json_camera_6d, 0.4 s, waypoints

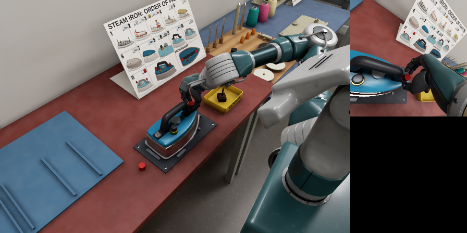R 53 -44 870, 0 69 73, -51 -62 59, 27, tips 15 26 124, 24 68 125, 6 68 125, -10 40 66, -22 39 59. Base. Camera 707, 0 -69 -72
{"arm": {"position": [0.053, -0.044, 0.870], "rotation": [-0.859, 0.372, -0.352, -0.512, -0.623, 0.591], "gripper": 0.027, "thumb": [0.015, 0.026, 0.124], "index": [0.024, 0.068, 0.125], "middle": [0.006, 0.068, 0.125], "ring": [-0.010, 0.040, 0.066], "little": [-0.022, 0.039, 0.059]}, "base": [0.000, 0.000, 0.000]}

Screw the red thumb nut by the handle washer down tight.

{"arm": {"position": [0.053, -0.044, 0.870], "rotation": [-0.552, 0.604, -0.575, -0.834, -0.403, 0.377], "gripper": 0.027, "thumb": [0.015, 0.025, 0.124], "index": [0.024, 0.067, 0.125], "middle": [0.006, 0.068, 0.125], "ring": [-0.010, 0.041, 0.065], "little": [-0.021, 0.039, 0.059]}, "base": [0.000, 0.000, 0.000]}
